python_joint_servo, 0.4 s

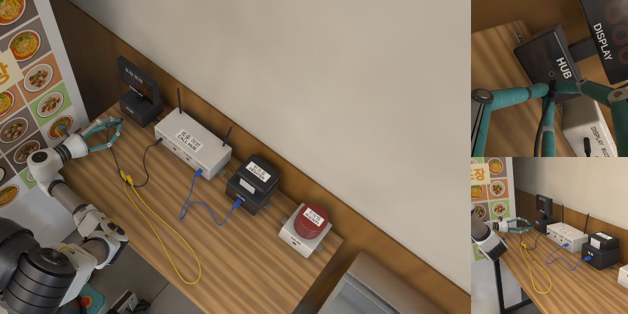R joints 31 -3 -84 71 -51 -89 157, 596 118 44, 96 -24 -16, -11 -83 55, 7, tips 0 -7 201, 12 8 201, -7 2 201. Torso joints 366. Base. Camera -17 -569 1335, 48 17 -86, 49 -86 10
arm.servo_j([0.540, -0.055, -1.474, 1.232, -0.889, -1.562, 2.742])
arm.gripper.move(0.007)
arm.move_thumb(0.000, -0.007, 0.201)
arm.move_index(0.012, 0.008, 0.201)
arm.move_middle(-0.007, 0.002, 0.201)
torso.move(0.366)
base.move(0.000, 0.000, 0.000)

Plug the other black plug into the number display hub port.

arm.servo_j([0.523, -0.053, -1.370, 1.412, -0.740, -1.602, 2.532])
arm.gripper.move(0.000)
arm.move_thumb(0.000, -0.003, 0.199)
arm.move_index(0.001, 0.000, 0.196)
arm.move_middle(-0.001, 0.002, 0.199)
base.move(0.001, 0.001, 0.000)
